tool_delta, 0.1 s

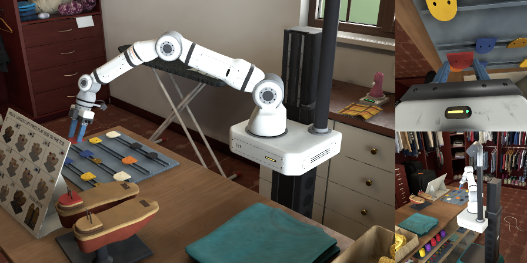R -508 732 1616, -30 91 -28, 69 0 -73, 54. Base. Camera 806, -1 41 91, 100 2 0

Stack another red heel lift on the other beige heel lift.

R478555472495503498490
